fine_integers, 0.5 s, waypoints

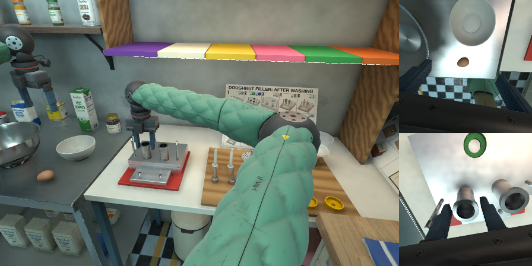R 782 126 111, 0 0 -100, 19 -98 0, 49. L 674 458 270, 0 0 -100, 0 -100 0, 110. Base. Camera 202 -290 551, 83 28 -49, 32 -95 1
78228,12645,11125,-31271,-3011,29,4858,67385,45847,27016,-31412,-10,29,11000,0,0,0

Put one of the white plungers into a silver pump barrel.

78435,12023,13984,-31279,-3023,-66,4859,67414,45802,27012,-31404,-9,14,11000,15,-38,2
